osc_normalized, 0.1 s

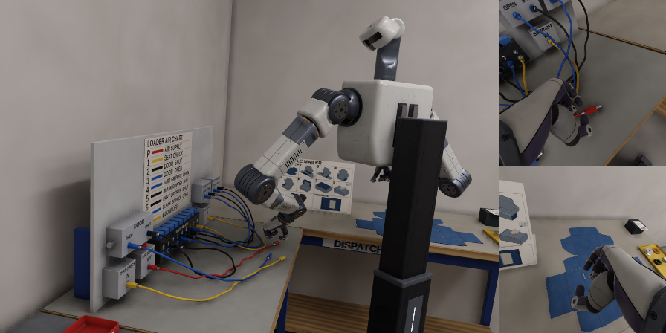R 385 -459 227, 36 4 -93, 10 -99 0, 19, tips 17 23 106, 17 70 107, 6 44 75, -10 40 66, -21 39 59. L 365 148 30, 14 -33 -93, -92 -40 0, 8, tips 18 -31 106, 18 -63 108, 7 -43 74, -10 -40 66, -21 -39 60. Base. Camera -836 1130 574, 81 -56 -16, -55 -83 7

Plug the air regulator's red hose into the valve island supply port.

[0.000, 0.000, 0.000, 0.000, 0.000, 0.000, 0.61, 0.000, 0.000, 0.000, 0.000, 0.000, 0.000, 0.000, 0.000, 0.000, 0.000, 0.000, 0.000, 0.000, 0.000, 0.000, 0.015, 0.021, -0.037, 0.001, 0.000, -0.016, 0.83, 0.000, 0.000, 0.000, 0.000, 0.000, 0.000, 0.000, 0.000, 0.000, 0.000, 0.000, 0.000, 0.000, 0.000, 0.000, 0.000, 0.000, 0.000]
